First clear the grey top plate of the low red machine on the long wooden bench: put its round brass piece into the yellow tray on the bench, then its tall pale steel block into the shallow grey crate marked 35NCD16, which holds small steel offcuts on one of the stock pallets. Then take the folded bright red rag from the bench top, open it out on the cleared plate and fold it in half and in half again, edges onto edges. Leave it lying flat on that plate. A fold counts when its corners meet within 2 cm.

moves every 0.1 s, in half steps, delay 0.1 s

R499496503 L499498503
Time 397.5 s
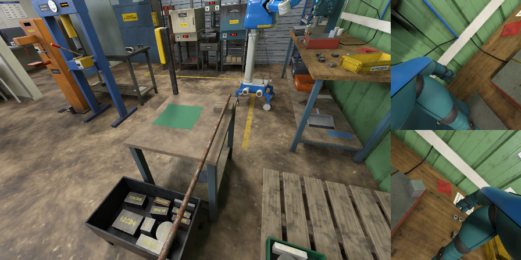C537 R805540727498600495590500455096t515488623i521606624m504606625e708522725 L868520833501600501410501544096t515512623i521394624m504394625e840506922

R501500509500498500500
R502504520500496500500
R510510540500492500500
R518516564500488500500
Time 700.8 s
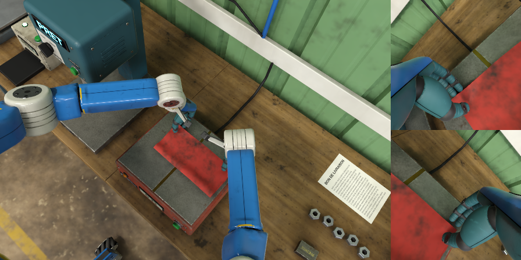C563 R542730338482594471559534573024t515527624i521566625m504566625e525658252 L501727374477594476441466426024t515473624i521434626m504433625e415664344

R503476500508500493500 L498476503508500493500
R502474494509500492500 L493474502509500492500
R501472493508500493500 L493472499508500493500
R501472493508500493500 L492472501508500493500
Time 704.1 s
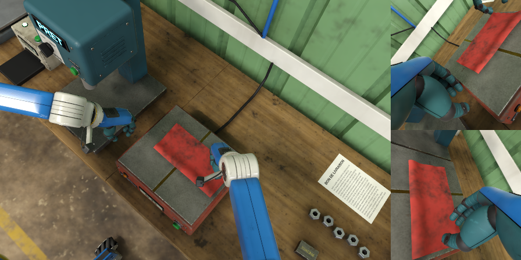C563 R531721334504599489487511599028t515526624i521568625m504568625e537655232 L457709354495600499419496442024t515473624i521434626m504433625e355658351

R480498489503470500500 L443492469502510497500
R480500487502470501500 L443490469502510497500
R480500487502470501500 L446490472502510497500
R480500487503468502500 L459492478501508498500
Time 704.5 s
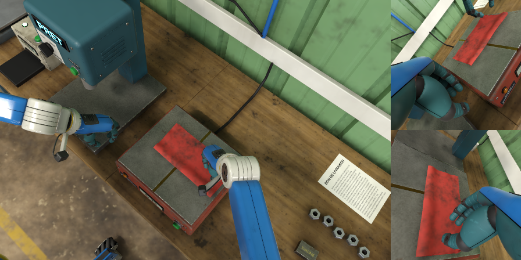C563 R526721333506599492467509594028t515526624i521568625m504568625e536656231 L446708349498600501415499448024t515473624i521434626m504433625e342652347

R482500488504468501500 L474494484501504498500
R482502488503470500500 L489496491
R480500489503470500500
R480500489502470501500
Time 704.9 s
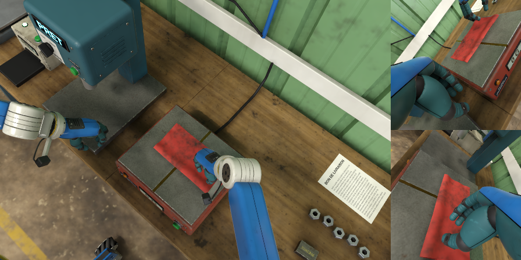C563 R522722332507600496447507585028t515526624i521568625m504568625e536658231 L440707346500600502413501451024t515473624i521434626m504433625e336648345

R482500488502470501500 L500498497
R481500485502470501500
R481500485503472500500
R486500489503478500500e499498507
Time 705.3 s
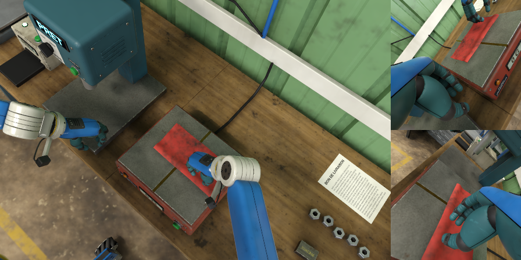C563 R517722331507600499431506572028t515526624i521568625m504568625e535659232 L440707346499600502413501451024t515473624i521434626m504433625e336648345

R491498493502486501500
R495498496500494500500
hold
hold
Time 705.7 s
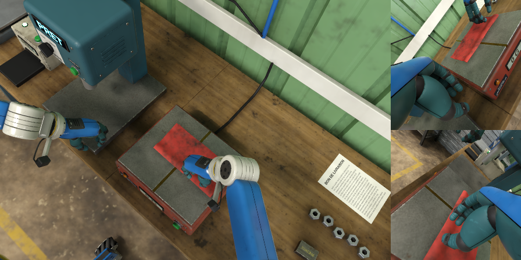C563 R514723330507600501423505563028t515526624i521568625m504568625e535659232 L440707346499600502413501451024t515473624i521434626m504433625e336648345

R500496497
hold
B503498500
B514490500
B527481501
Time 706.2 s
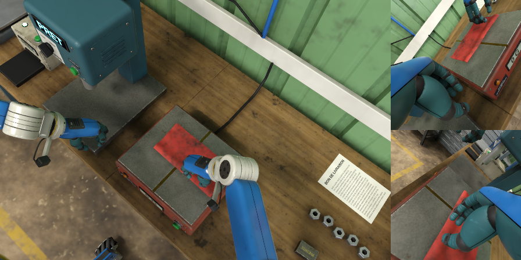C563 R514723330508600501423505563028t515526624i521568625m504568625e535659233 L440707346500600502413501451024t515473624i521434626m504433625e336648345

B535474501
B536474501
B530478501
B518487500
